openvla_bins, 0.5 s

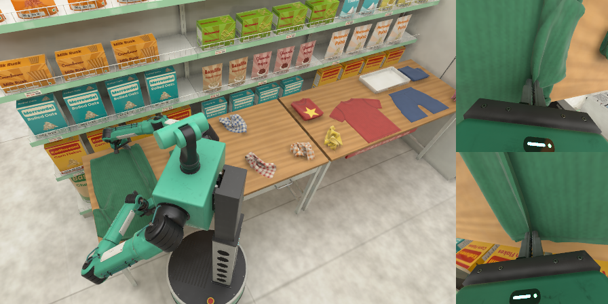R -673 -29 1968, 27 36 89, -87 49 7, 3. L -415 346 1675, 33 45 83, 84 -54 -4, 4. Base. Camera 2359, 4 -63 -77

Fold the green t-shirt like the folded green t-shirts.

125 125 124 128 128 128 79 123 127 119 129 126 128 78 128 128 128
